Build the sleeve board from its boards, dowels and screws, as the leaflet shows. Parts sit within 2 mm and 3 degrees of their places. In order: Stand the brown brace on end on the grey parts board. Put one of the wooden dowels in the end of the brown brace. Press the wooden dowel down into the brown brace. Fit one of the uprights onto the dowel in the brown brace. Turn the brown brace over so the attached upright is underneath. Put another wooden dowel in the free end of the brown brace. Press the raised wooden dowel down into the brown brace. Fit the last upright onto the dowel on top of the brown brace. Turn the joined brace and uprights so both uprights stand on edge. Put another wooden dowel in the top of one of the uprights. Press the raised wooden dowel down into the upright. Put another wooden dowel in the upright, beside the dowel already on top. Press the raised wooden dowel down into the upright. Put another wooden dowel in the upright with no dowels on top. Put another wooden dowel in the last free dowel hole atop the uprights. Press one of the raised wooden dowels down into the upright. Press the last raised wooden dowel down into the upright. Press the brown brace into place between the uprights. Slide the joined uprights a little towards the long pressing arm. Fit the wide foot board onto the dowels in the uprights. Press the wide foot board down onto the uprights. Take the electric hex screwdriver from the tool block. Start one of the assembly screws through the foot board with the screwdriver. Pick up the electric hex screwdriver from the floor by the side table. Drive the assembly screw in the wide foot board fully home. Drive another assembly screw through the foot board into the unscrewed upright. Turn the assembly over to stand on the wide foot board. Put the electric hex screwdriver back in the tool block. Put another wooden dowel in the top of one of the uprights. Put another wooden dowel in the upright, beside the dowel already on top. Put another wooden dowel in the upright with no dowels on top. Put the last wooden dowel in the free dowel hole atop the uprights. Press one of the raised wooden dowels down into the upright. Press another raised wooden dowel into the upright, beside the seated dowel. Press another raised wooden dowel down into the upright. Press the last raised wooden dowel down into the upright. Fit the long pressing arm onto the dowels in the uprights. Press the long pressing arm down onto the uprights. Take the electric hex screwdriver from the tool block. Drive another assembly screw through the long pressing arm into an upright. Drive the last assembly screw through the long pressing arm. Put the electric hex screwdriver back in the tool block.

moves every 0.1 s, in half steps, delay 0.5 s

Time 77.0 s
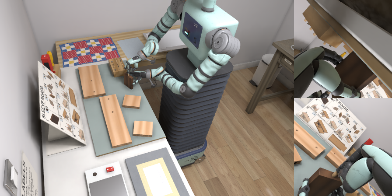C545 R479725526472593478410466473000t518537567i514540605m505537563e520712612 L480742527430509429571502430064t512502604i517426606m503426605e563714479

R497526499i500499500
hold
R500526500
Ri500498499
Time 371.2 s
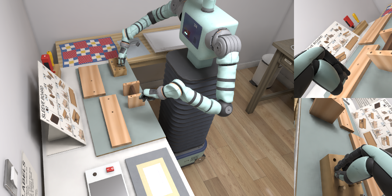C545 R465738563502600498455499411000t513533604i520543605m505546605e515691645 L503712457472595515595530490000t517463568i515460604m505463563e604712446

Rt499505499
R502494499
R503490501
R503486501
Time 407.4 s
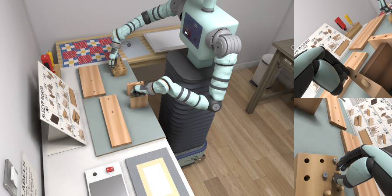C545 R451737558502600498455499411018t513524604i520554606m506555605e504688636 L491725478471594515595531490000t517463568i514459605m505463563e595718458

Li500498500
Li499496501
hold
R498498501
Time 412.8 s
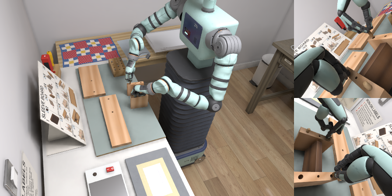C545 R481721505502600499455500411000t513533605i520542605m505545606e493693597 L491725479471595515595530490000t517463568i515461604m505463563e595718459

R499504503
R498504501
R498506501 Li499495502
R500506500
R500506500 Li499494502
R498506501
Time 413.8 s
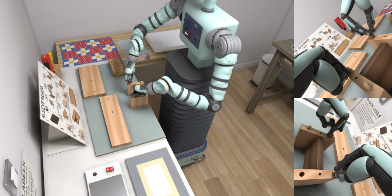C545 R480724506502600499455499411000t513532605i520541605m505545606e494694598 L491725479471595515595531490000t517463568i514460605m505463563e595718459

Rt500499500i500501500m500501500
Rt500499500m500502500
Rt500498500i501502500m500502500
Rt500497500i500503500m500503500
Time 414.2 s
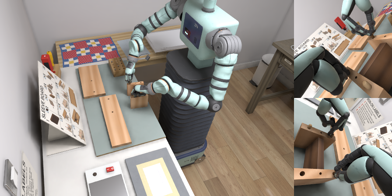C545 R480724506501600499455499411000t513532605i520542605m505545606e494694598 L492725479471595515595531490000t517463568i514459605m505463563e595718459

Rt500494500i501508500m500506500
Rt500494500i501511500m500507500
Ri500511500
Ri499506501 Li499496501
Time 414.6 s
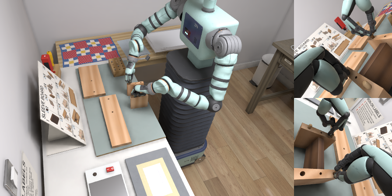C545 R480724506502600499455499411002t513531605i520543605m505547606e494694598 L492725479471595515595531490000t517463568i514459605m505463563e595718459

Ri499501501
hold
R499496498i500499500 Li499497501
R499486498
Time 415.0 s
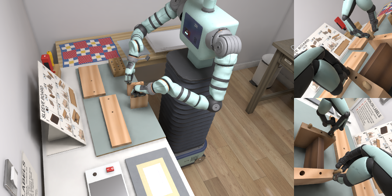C545 R480724506502600499455499411016t513525605i521553605m505554605e494694598 L492725479471595515595531490000t517463568i514459605m505463563e595718459

R498474504
R485468525
R473472548
R464486565
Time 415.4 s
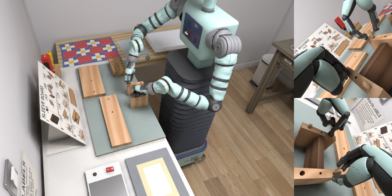C545 R480724506502600499455499411018t513524605i520554606m505555606e494694598 L492725479471594515595531490000t517463568i514459605m505463563e595718458

R459500573
R455506577
R453508578
R452508577
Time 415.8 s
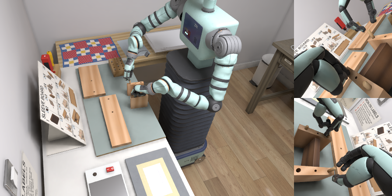C545 R476718513501600498455499411018t513524605i520554606m505555606e492690603 L491725479471595515595531490000t517463568i514460605m505463563e595718459

R453508578
R454506580e520486558
R455506577
R456514575
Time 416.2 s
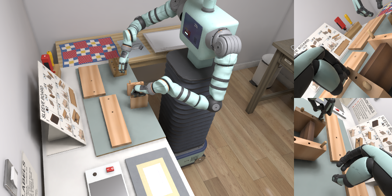C545 R466720530502600498455499411018t513524605i520554606m505555606e494687619 L491725479471595515595531490000t517463568i514460605m505463563e595718458

R459524573
R468534568
R475540561
R482534545
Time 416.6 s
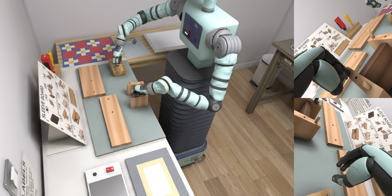C545 R457721546502600498455499411018t513524605i520554606m505555606e498684632 L491725479471595515595531490000t517463568i514460605m505463563e595718458

R487524526
R493514511
R499510503
R500512500 Li499497501
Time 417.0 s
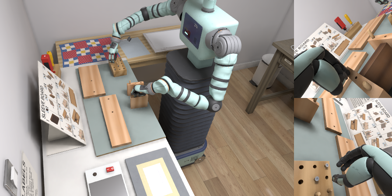C545 R450728561502600498455499411018t513524605i520554606m505555606e503683640 L491725479471595515595531490000t517463568i514460605m505463563e595718458

R499514498
R499514498
R500514500
R500512500
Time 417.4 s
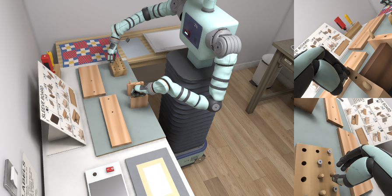C545 R448733565502600498455499411018t513524605i520554606m505555606e505684641 L491725479471595515595530490000t517463568i514460605m505463563e595718458

R499508498
R498504497
hold
hold
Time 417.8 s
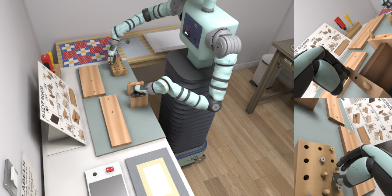C545 R448737565502600498455499411018t513524605i520554606m505555606e505685641 L491725479471595515595531490000t517463568i514460605m505463563e595718458

Rt500501500
hold
hold
hold
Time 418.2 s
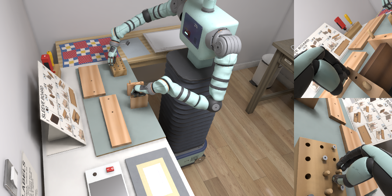C545 R448738565502600499455499411017t513524605i520554606m505555606e505686640 L491725479471595515595531490000t517463568i514460605m505463563e595718458

hold
R501498497t500506500i500494500m500494500
Li500498501
Rt500506500i500494500m500494500
Rt500506500i500494500m500494500
Rt500505500i500494500m500494500
Rt500506500i500494500m500494500
Rt500504498i499498498m500498498
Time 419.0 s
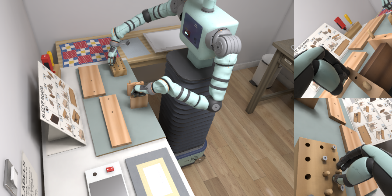C545 R448738565502600499455499411013t513527605i520552606m505552606e505686640 L491725479471595515595530490000t517463568i514460605m505463563e595718458

Rt500508496i499498498m500497497
Li499498500
Rt500509498i500497500m500494498
Rt500508498
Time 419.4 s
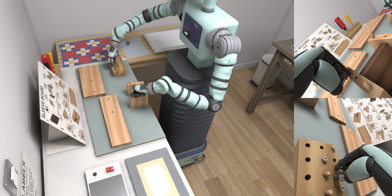C545 R448737565502600498455499411002t513531605i520545606m505546606e505686640 L491725479471595515595531490000t517463568i515460605m505463563e595718458

Li499494501
Li499493502
Li499498501
R501496497 Li500499500
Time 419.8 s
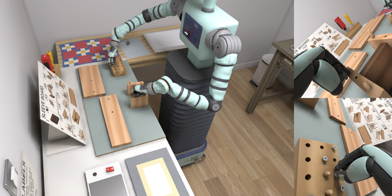C545 R448738565502600499455499411000t513533604i520543605m506547605e505686640 L491725479471595515595531490000t517463568i514460604m505463563e595718458

R501492497 Li500501500
R499484498 Li500501500
R499478498 Li500502500
R501474497 Li500499500
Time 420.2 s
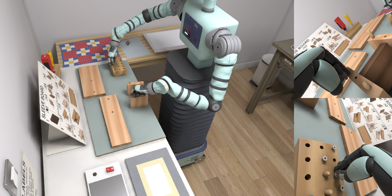C545 R448738565502600499455499411000t514533605i520542605m506546606e505686640 L491725479471595515595531490000t517463568i514459604m505463563e595718458

R501470497 Li500503499
R510464489 Li500502499
R525458471 Li500502499
R538458454e492498491 Li501503499
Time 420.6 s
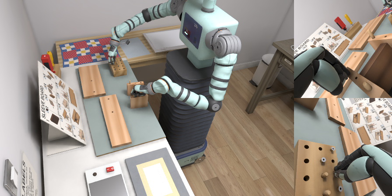C545 R448735565502600498455499411000t514534605i520542605m506547606e505685641 L491725479471595515595531490000t517463568i515461604m505463563e595718458

R550466443
R556470437 L502510499i501503499
R556470437t499507498i499500500m499493497 Li501505498
R556472437 Li501506497
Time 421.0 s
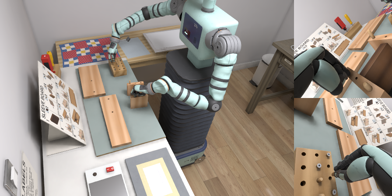C545 R451727562501600498455499411000t514534605i520542605m506547606e503681641 L491725479471595515595531490000t517463568i515461604m505463563e594718458

R556474437 Li501507497
R554478438
R552486439 Li500506497
R557492439e489526446 Li500507496
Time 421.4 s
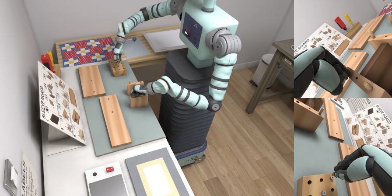C545 R464720547501600499454499411000t514534605i520542606m506546606e500683637 L491725478471595515595531490000t517463568i516462604m505463563e595718458

R562498440 Li500505497
R564500439 Li501505497
R563500438 Li501506497
R559504438
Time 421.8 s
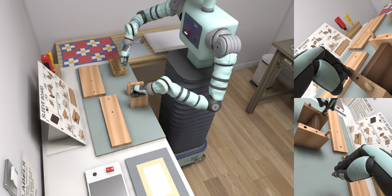C545 R474717535502600499454500411000t514534605i520543606m506546606e496685627 L491725478471595515595531490000t517463568i516464603m505463563e594718458

R550512438
R537516448 Li499505497
R522516466 Li499506497
R510510482
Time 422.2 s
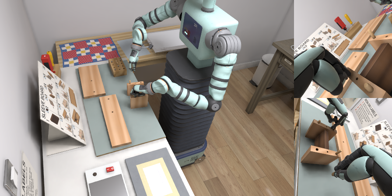C545 R488717522502600499454500411000t514534605i520543606m506546606e495691613 L491725478471595515595530490000t517463568i517464603m505463563e594718458

R503504494 Li502506497
R501500497
Rt498507498i500498499m499493496
Li502505498
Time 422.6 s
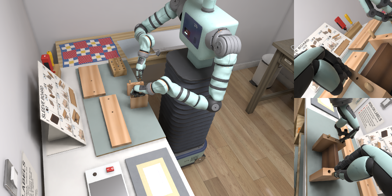C545 R496721510502600499454500411000t514534605i520543606m506546606e496696601 L491725479471595515595530490000t517463568i516467601m505463563e594718459

Li502504498
Rt500508497i499497499m500495498
R503496501 Li502505497
Li501504498
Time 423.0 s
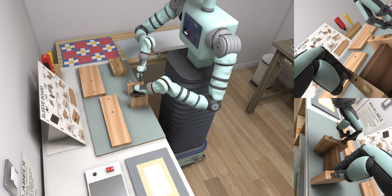C545 R497721510502600499455500411000t514534605i520543606m505546606e496696600 L491725479471595515595530490000t517463568i516468601m505463563e594718459

Li501503498
hold
Li501502499
Li500502499
